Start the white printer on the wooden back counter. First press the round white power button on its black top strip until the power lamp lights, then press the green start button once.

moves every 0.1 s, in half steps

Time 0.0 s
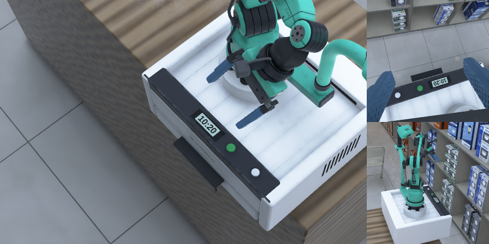C562 R503715368438578492449469580076

R500500500500500500460
R506516498498498494460
R512540493497496486460
R521566489495492476500
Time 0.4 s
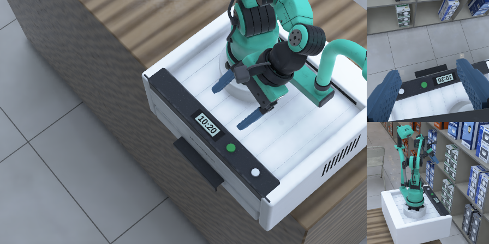C562 R504721367444582489446473580051

R527588487492490469460
R531598485490488465460
R531602485490488465500
R530600488490488465500
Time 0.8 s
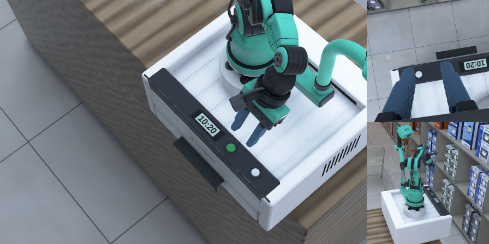C562 R510741364466592479435493576017

R528602489489488463500
R522596491492488464500
R519592492493488466500
R515582494493490473500
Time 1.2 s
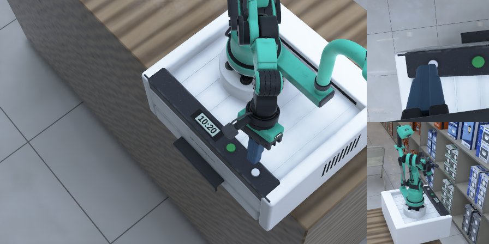C562 R515762362492596472430515570000

R509566496494494481500
R504544500495498489500
hold
R501504502
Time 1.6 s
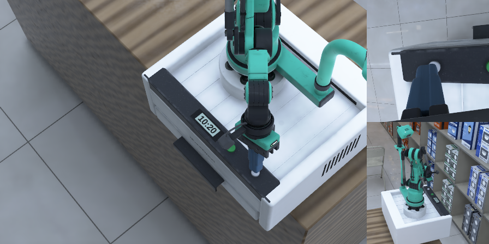C562 R516769362499595469430522568000

hold
hold
R500502500
R500506500
R497508499
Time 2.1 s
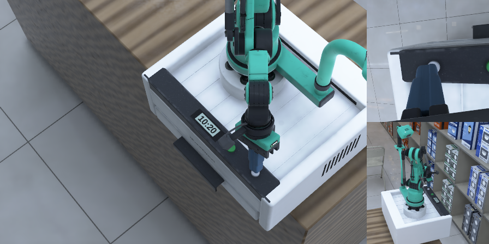C562 R516770362499595469430522568000

R497510499
R499510498
R500510500
R500510500
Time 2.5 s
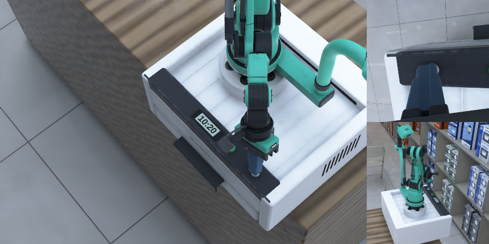C562 R516772362499595469430522568000

R500512500
R500510500
R500510500
R500510500
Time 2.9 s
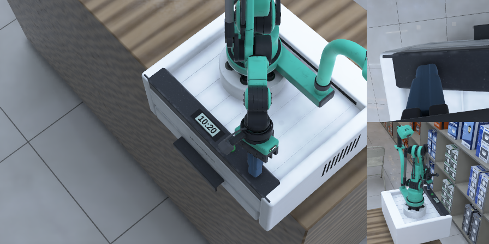C562 R516774362499595469430522568000

R500510500
R500500500
hold
hold
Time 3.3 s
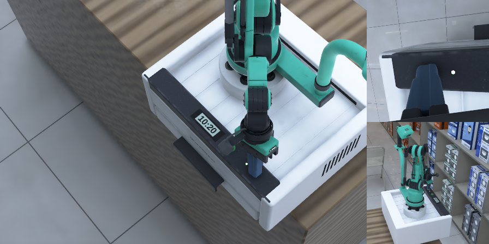C562 R516775362499595469430521568000

hold
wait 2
R500490500
R497478503503500501500
R486472519511500500500
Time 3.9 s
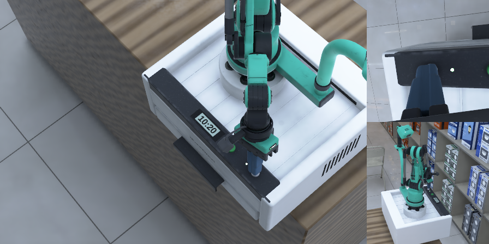C562 R515772363499596471430520569000

R471476535518500501500
R461488548522500502500
R457500554524500501500
R463514547522500500500
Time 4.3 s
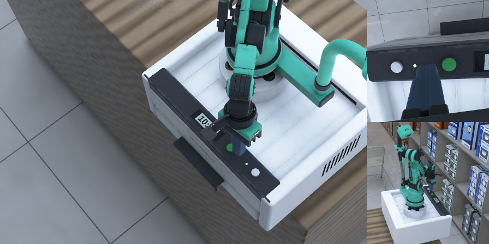C562 R507770373499599486430509571000

R471522535520500501500
R484524519
R494522507
R498516501
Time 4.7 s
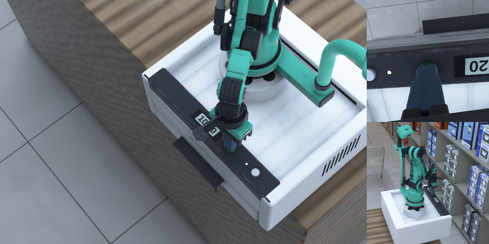C562 R504774376498600493430504571000

R500510500
R500506500
hold
hold
R500482500500500500540
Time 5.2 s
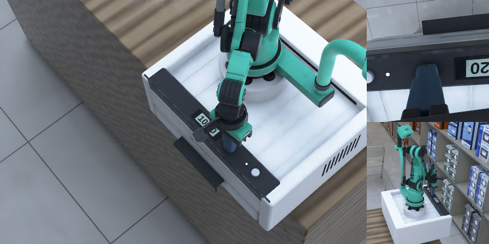C562 R504775376498600493430504571000

R501460497500500500540
R499440492494500502540
R496428484487500505540
R492420475483500505540
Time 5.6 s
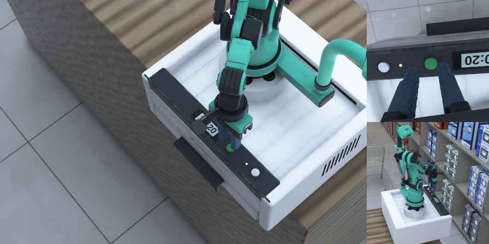C562 R504764375497599489430506571032

R490418465481500506540
R489432463483500505526
R491448467486500503500
R495468478490500502500
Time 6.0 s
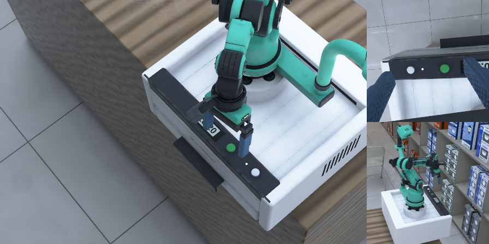C562 R502749368494597478429512570076

R498488490
hold
hold
hold
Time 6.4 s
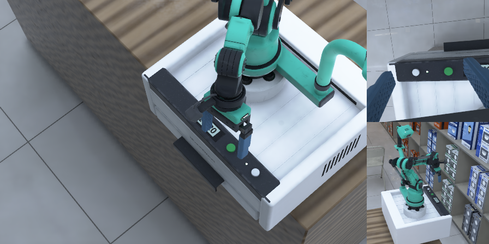C562 R502748367493597475429513570076

hold
hold
hold
hold
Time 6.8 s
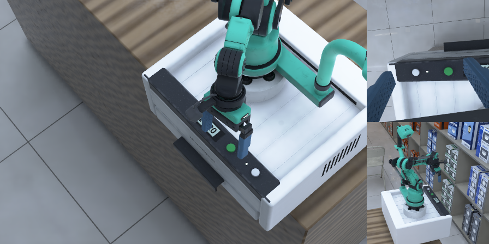C562 R502748367493597475429513570076

hold
hold
hold
hold
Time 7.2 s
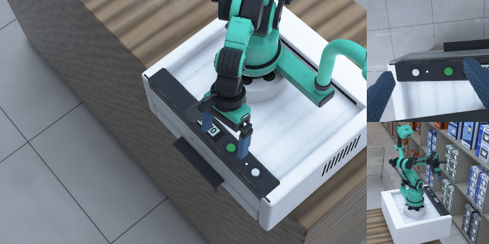C562 R502748367493597475429513570076

hold
hold
hold
hold
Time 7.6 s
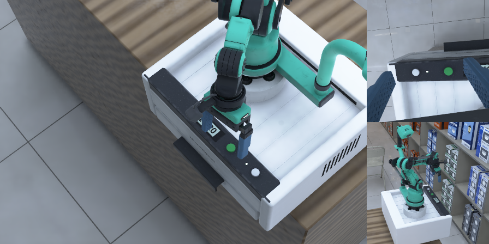C562 R502748367493597475429513570076

done
